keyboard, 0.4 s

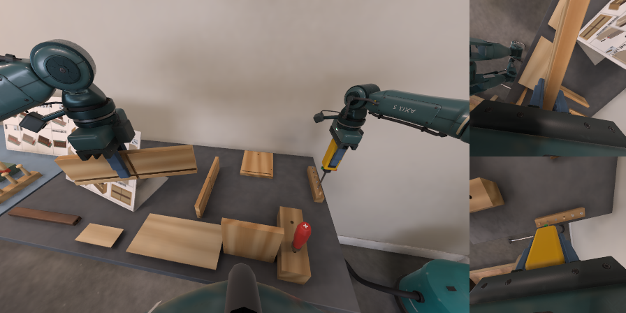R 337 362 445, -1 100 0, 18 0 98, 42. L -246 257 275, 0 100 0, -14 0 99, 15. Base. Head 2 39. Camera 554, 0 63 78, 100 0 0

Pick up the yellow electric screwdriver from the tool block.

R> x10 L> x15
